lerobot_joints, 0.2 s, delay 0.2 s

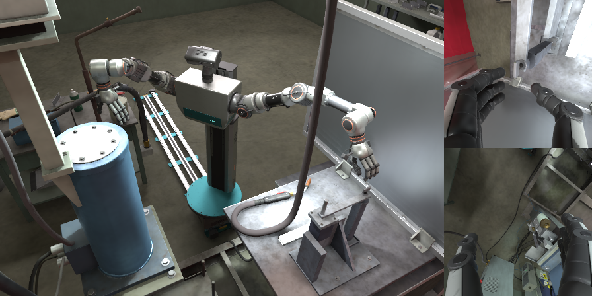R joints 131 2 -108 34 126 -115 -56, 651 -159 648, 0 0 -100, 0 100 0, 126, tips 0 -75 145, 23 74 147, 0 74 147, -23 74 147. L joints -9 126 -40 36 -34 67 173, 368 938 538, 19 44 -88, -54 -70 -46, 40, tips 0 30 145, 23 -28 146, 0 -28 146, -23 -28 146. Torso joints 669. Base. Camera 1528 877 1528, -67 -36 -65, -47 88 0
{"right_j1.pos": 130.8, "right_j2.pos": 2.2, "right_j3.pos": -107.5, "right_j4.pos": 34.1, "right_j5.pos": 126.2, "right_j6.pos": -115.2, "right_j7.pos": -56.3, "right_grip.pos": 100, "right_thumb_x.pos": 0.0, "right_thumb_y.pos": -75.3, "right_thumb_z.pos": 145.1, "right_index_x.pos": 23.0, "right_index_y.pos": 73.6, "right_index_z.pos": 146.7, "right_middle_x.pos": 0.0, "right_middle_y.pos": 73.6, "right_middle_z.pos": 146.7, "right_ring_x.pos": -23.0, "right_ring_y.pos": 73.6, "right_ring_z.pos": 146.7, "left_j1.pos": -9.1, "left_j2.pos": 126.5, "left_j3.pos": -39.8, "left_j4.pos": 36.2, "left_j5.pos": -33.6, "left_j6.pos": 67.4, "left_j7.pos": 173.0, "left_grip.pos": 31, "left_thumb_x.pos": 0.0, "left_thumb_y.pos": 29.5, "left_thumb_z.pos": 144.9, "left_index_x.pos": 23.0, "left_index_y.pos": -27.9, "left_index_z.pos": 146.5, "left_middle_x.pos": 0.0, "left_middle_y.pos": -27.9, "left_middle_z.pos": 146.5, "left_ring_x.pos": -23.0, "left_ring_y.pos": -27.8, "left_ring_z.pos": 146.5, "t1.pos": 669.4, "forward.pos": 0.0, "left.pos": 0.0, "turn_left.pos": 0.0}

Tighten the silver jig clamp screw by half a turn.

{"right_j1.pos": 130.7, "right_j2.pos": 2.0, "right_j3.pos": -107.5, "right_j4.pos": 33.8, "right_j5.pos": 126.1, "right_j6.pos": -115.3, "right_j7.pos": -56.3, "right_grip.pos": 100, "right_thumb_x.pos": 0.0, "right_thumb_y.pos": -75.3, "right_thumb_z.pos": 145.1, "right_index_x.pos": 23.0, "right_index_y.pos": 73.6, "right_index_z.pos": 146.8, "right_middle_x.pos": 0.0, "right_middle_y.pos": 73.6, "right_middle_z.pos": 146.8, "right_ring_x.pos": -23.0, "right_ring_y.pos": 73.6, "right_ring_z.pos": 146.8, "left_j1.pos": -13.8, "left_j2.pos": 123.0, "left_j3.pos": -37.9, "left_j4.pos": 32.1, "left_j5.pos": -31.9, "left_j6.pos": 66.3, "left_j7.pos": 171.1, "left_grip.pos": 32, "left_thumb_x.pos": 0.0, "left_thumb_y.pos": 29.3, "left_thumb_z.pos": 144.2, "left_index_x.pos": 23.0, "left_index_y.pos": -28.2, "left_index_z.pos": 146.5, "left_middle_x.pos": 0.0, "left_middle_y.pos": -28.2, "left_middle_z.pos": 146.5, "left_ring_x.pos": -23.0, "left_ring_y.pos": -28.1, "left_ring_z.pos": 146.5, "t1.pos": 669.4, "forward.pos": 0.1, "left.pos": 0.0, "turn_left.pos": 0.0}
